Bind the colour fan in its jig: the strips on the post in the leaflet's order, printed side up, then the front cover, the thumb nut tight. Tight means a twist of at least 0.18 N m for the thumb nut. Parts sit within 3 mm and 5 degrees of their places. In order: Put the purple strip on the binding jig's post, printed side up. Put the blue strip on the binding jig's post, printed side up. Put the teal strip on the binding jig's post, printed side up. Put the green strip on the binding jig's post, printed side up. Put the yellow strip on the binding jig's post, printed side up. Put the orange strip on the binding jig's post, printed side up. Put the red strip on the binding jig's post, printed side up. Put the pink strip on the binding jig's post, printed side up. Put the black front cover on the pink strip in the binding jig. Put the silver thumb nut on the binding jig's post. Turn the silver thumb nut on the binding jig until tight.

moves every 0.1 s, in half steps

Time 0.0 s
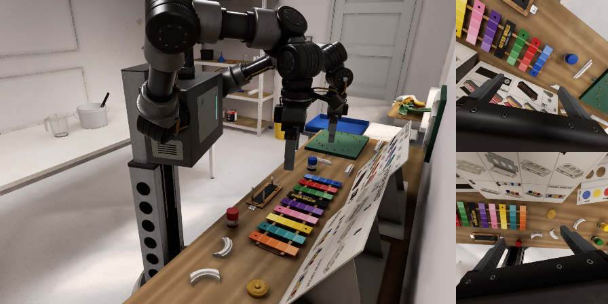C524 R535576413500600500471500404110e471500410 L594602518500600500529500596110e567528573

hold
B499500496
B495500486
B490500472
R492498497 L494496497 B485501459
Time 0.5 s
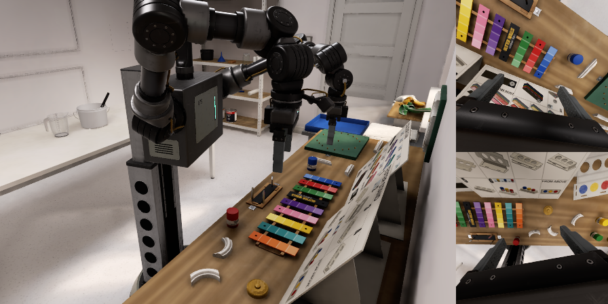C524 R526576410500600500466500406110e464500409 L591602512500600500534500594110e566528569

B480501446
L494498497 B477501437
B474502430
R498500502 L500500500 B473502425
B472502424
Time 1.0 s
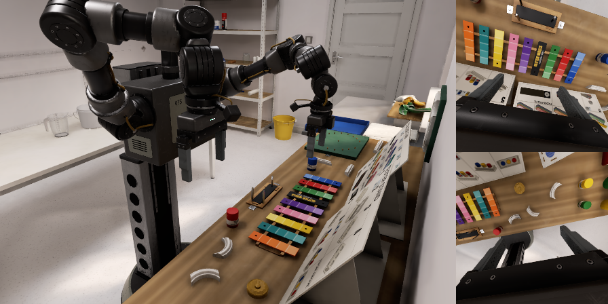C524 R480576399500600500444500417110e422500414 L568602482500600500556500583110e559529545

B473502427
B473502428
B476502436
R504498503 B479501444
B483501455
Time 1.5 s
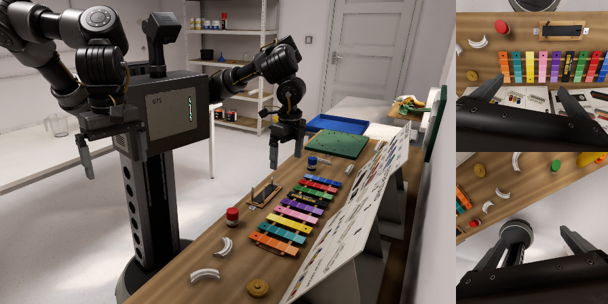C524 R435576401500600500426500433110e381500430 L540602460500600500574500567110e546529522

B488501467
L504502501 B493500480
R506500499 L504502501
R508500499 L506502503
hold
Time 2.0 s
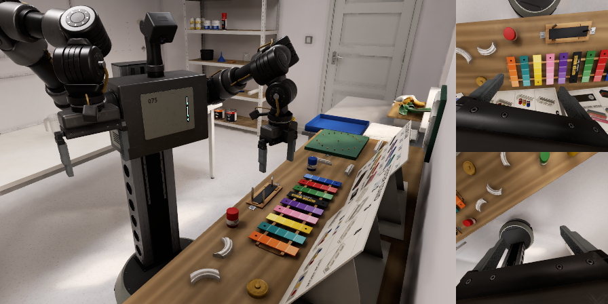C524 R427576403500600500422500437110e371500436 L535602457500600500578500563110e542529517

hold
hold
L499498504500508500484e497490506
L503500507500520500460e496478512
L510500514500540500460e495464521
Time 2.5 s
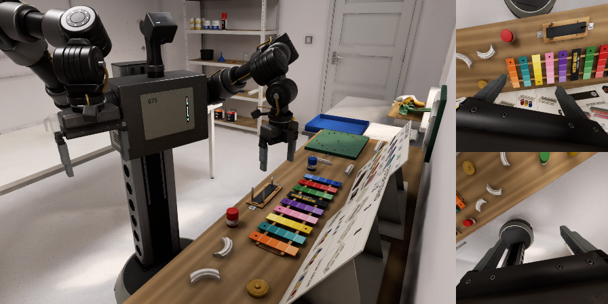C524 R427576403500600500422500437110e372500436 L535602458500600500584500555093e542526518

L513500522500558500460e493456529
L516500531500576500465e499460534
L517498535500592500500e506468537
L521498538500600500500e510474538
L523498538500604500500e508476538
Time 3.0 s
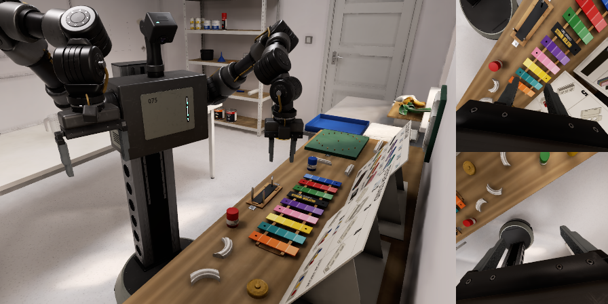C524 R427576403500600500422500437110e372500436 L540602466500600500598500480051e542517527

L521498538500604500500e515484537
L520498540500602500500e519490535
L518498539500602500500e525496536
L520500541500604500500e525496538
L520500541500604500500e527502536
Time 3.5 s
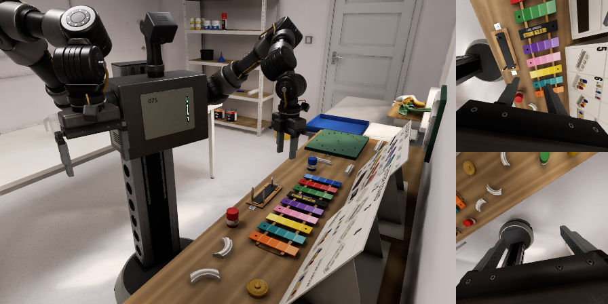C524 R427576403500600500422500437110e372500436 L545602477500600500541500409051e548514537

L518502541502602500500e523502536
L518510539500598498500e525510532
L519526533500590498500e528518527
L520568529500576500500e539544512
L521610523502562500500e549572497
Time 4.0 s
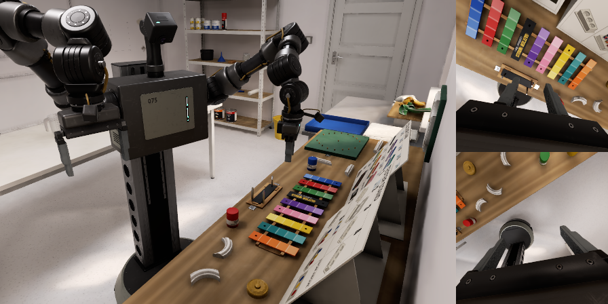C524 R426576403500600500422500437110e372500436 L550612485500600500463500407051e556519544

L516636517502546500500
L507640509500530500500e545602481
L501618506498516500500e535592483
L497588506498508500500
L497548504
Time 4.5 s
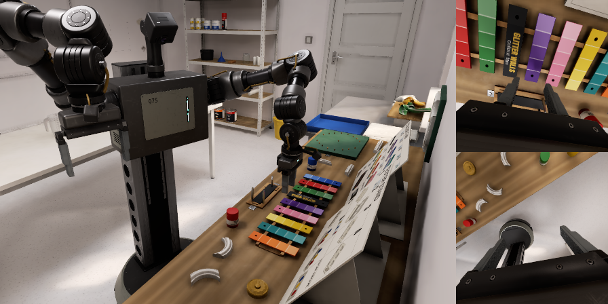C524 R427576403500600500422500437110e372500436 L552640487500600500445500417051e566541540

L498518502
L500502500
hold
hold
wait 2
L500508500
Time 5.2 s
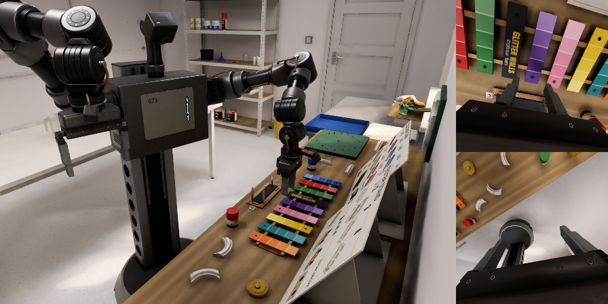C524 R427576403500600500422500437110e372500436 L552642488500600500445500417051e566543540

L500520500
L500532500
L502538498
L500540498
L498536500
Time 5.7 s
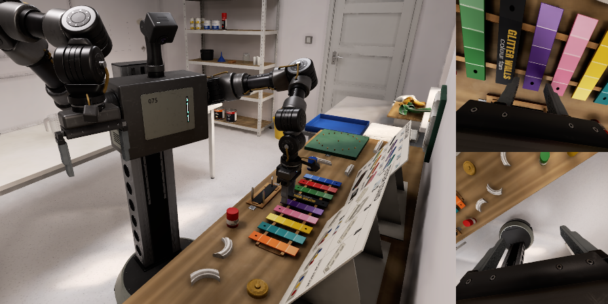C524 R427576403500600500422500437110e372500436 L552651487500600500445500417051e567549538

L496526499
L498512500500500500500
L498504500
hold
L500500500500500500471
hold
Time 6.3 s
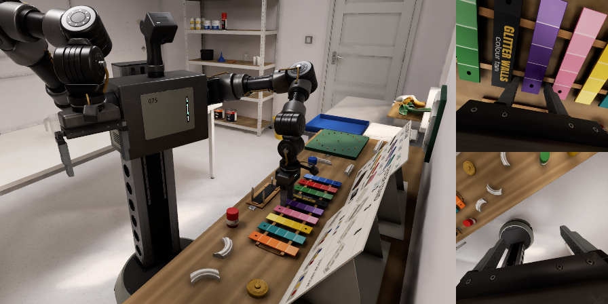C524 R427576403500600500422500437110e372500436 L551654487500600500445500417051e567551537

hold
hold
hold
hold
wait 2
L498476502
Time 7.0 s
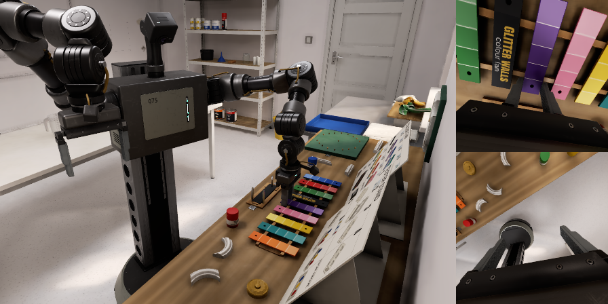C524 R427576403500600500422500437110e372500436 L551654487500600500445500416035e567551537

L498450502
L497430504500504500500e493448517
L499426508500512500500e491444521
L498442524500536500500e497454530
L498468542502564500500e508474540
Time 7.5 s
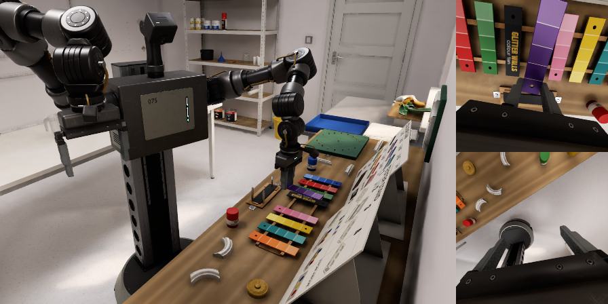C524 R426576403500600500422500437110e372500436 L551638491500600500430500428035e566540542

L500490555502586500500e519498547
L503498561500598500500
L500500565500602502500
L498500566500604500500e518504557
L497500562502598500500e518514555
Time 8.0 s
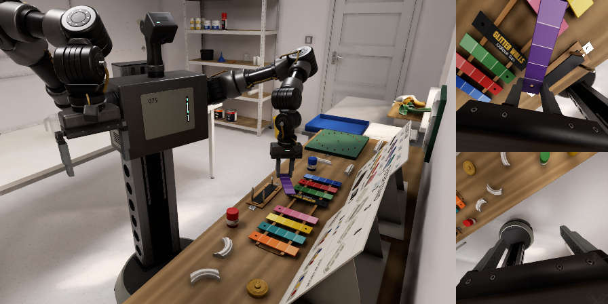C524 R427576403500600500422500437110e372500436 L551637507500600499400500510035e571540556

L497504556502590500500e515512549
L499506544500570500500
L499506530500550500500
L500504516500528500500
L499502506
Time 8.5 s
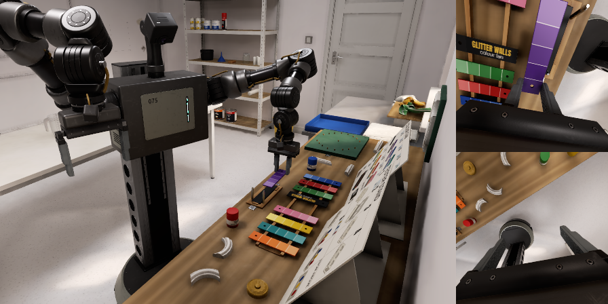C524 R427576403500600500422500437110e372500436 L551638516500600500416500555035e574542566

hold
hold
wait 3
L488498498
L474498498
L464500495
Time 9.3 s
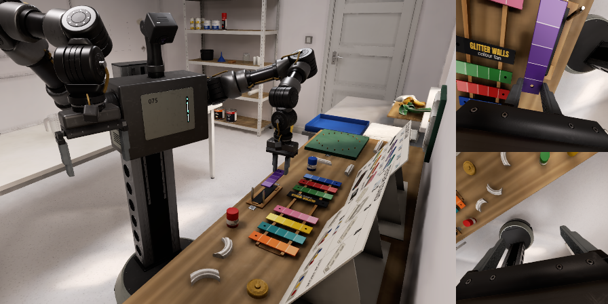C524 R427576403500600500422500437110e372500436 L548638516500600500416500555035e573542564

L462504494
L470508495502502500500
L479514495
L488518496
L496518499
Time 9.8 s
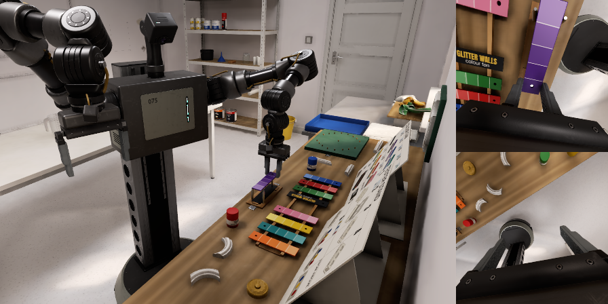C524 R427576403500600500422500437110e372500436 L541641514500600501417500555035e572543558

L500514500
L500508500
hold
hold
hold
L500508500
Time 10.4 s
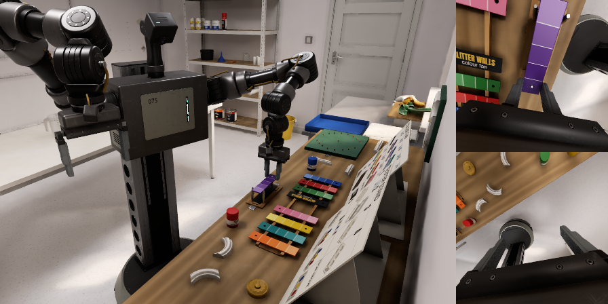C524 R427576403500600500422500437110e372500436 L541643514500600500417500555035e573544557

L500516500
L498524500
L496528501
L496530501e503516490
L498528502e503516492
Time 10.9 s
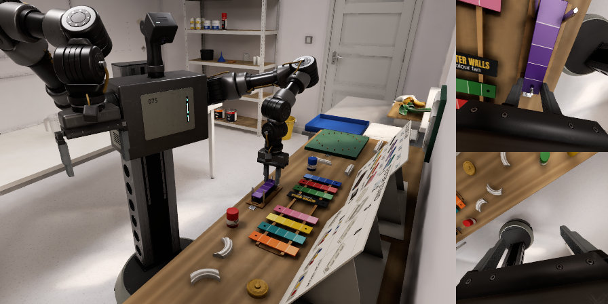C524 R427576403500600500422500437110e372500436 L541649514500600500416500555035e573549555

L500520502500500500500e503512494
L500512502500500500514
L498504502500500500513
L498502502
hold
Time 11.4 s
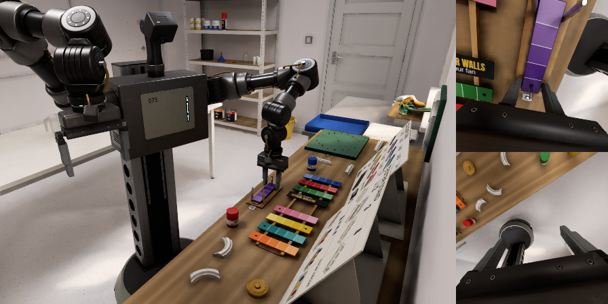C524 R427576403500600500422500437110e372500435 L541653515500600500416500555048e574551554

hold
hold
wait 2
L502480500
L502458500
L500444500
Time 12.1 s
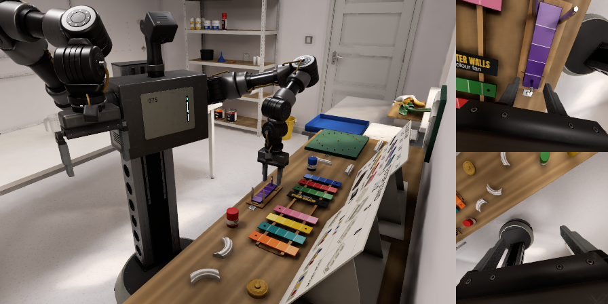C524 R427576403500600500422500437110e371500435 L541647515500600500416500555048e573548555

L504442501500496500504
L532456505500478500500
L566474506500456502500
L604488510500432502500e510502564
L629494514500414500500e509508562
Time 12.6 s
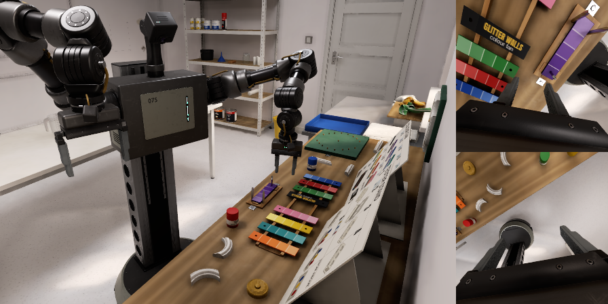C524 R427576403500600500422500437110e371500435 L557639516499600500402499520052e574543567

L641498517500406498500e508514552
L643500518500404500500e509518536
L644502514500402500503
L636506511502406498500
L626510509502414498500
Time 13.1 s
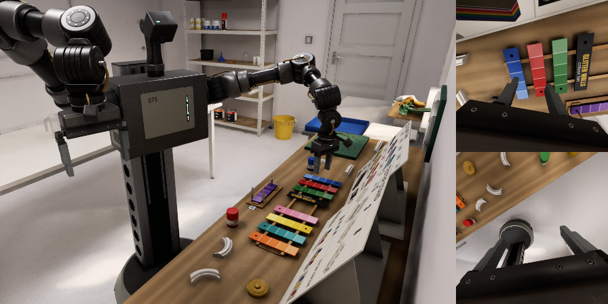C524 R427576403500600500422500437110e371500435 L594639519499600500421499438055e577547574

L604514508500428498497
L574516507501450496500
L544518503501472496500
L518512499500488498500
hold
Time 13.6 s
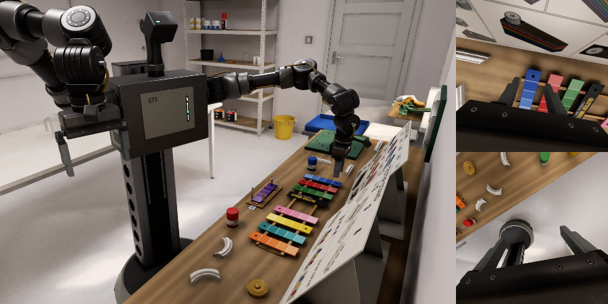C524 R427576403500600500422500437110e371500435 L608643521499600500445500416050e577553570

L500500500
hold
hold
hold
hold
L500508498
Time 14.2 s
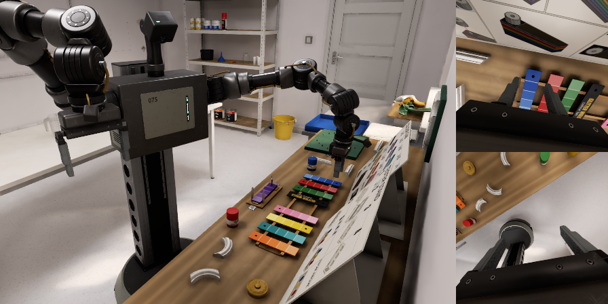C524 R427576403500600500422500437110e371500435 L608643520500600500445500416050e577553570

L501520496
L499532496
L498538498500502500500
L498538500e504530499
L498536500e504530501
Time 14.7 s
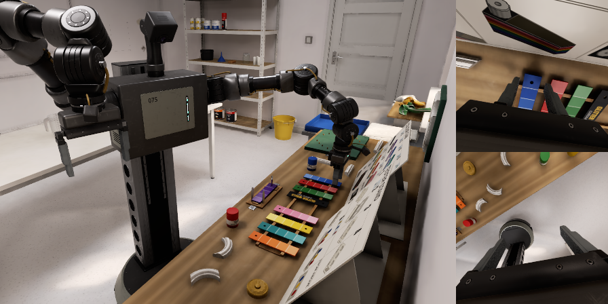C524 R427576403500600500422500437110e371500435 L607652520500600500444500417050e578558568

L500526500
L500514498
L498506500
hold
hold
L500498500500500500472
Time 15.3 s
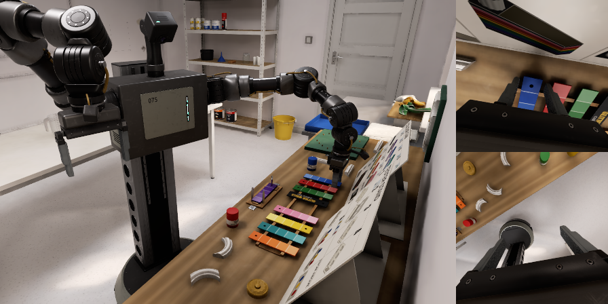C524 R427576403500600500422500437110e371500435 L607655520500600500444500417050e578561568

hold
hold
L500500500
hold
hold
L502478500
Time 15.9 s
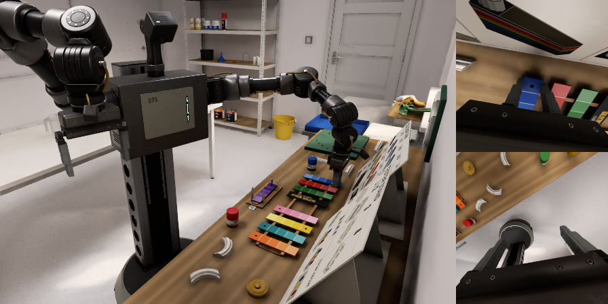C524 R427576403500600500422500437110e371500435 L607654520500600500444500417035e578561568

L502454502
L493434503500496500500
L482428501500488500500
L452444497500466500500
L419468490500444500500
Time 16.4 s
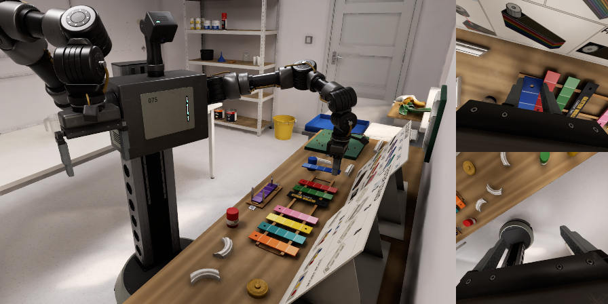C524 R427576403500600500422500437110e372500435 L605641520500600499450500413035e578553573

L394484490502424500500
L382490490500412502500e498496512
L376496491500410502500e496482501
L367500494500410502500e496484489
L365502494500412502500e494478473
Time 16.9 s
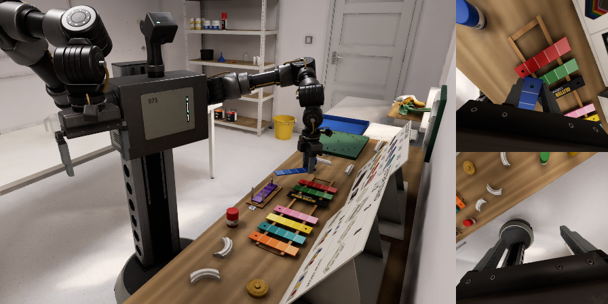C524 R427576403500600500422500437110e372500436 L573637517501600500528499404035e577551575

L365504494499414504500e492478458
L376506491499420504500e492482446
L396508492501432504500
L424510494502450502500
L456510497500470502500
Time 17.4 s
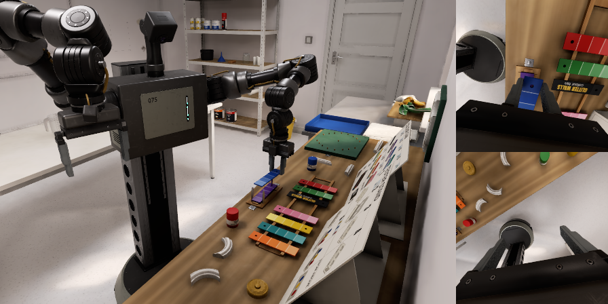C524 R426576403500600500422500437110e371500435 L544639516501600500580499440035e575547563

L480508499500486502500
hold
L498502500
hold
hold
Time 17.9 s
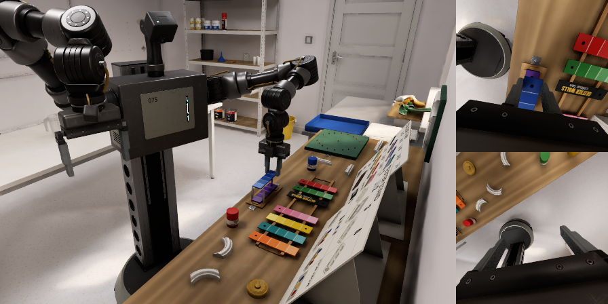C524 R427576403500600500422500437110e371500435 L542640516500600500584500445035e575548561

hold
L500500500
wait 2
L498500498
L499502494
L499504494
L499506496
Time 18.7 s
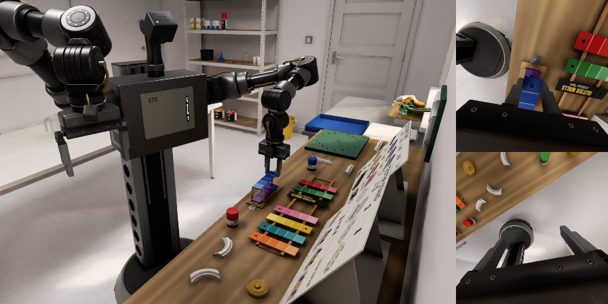C524 R427576403500600500422500437110e371500435 L542640515500600500584500445035e575548560

L498510498
L498512500
L500512500
L500510502
L500510502
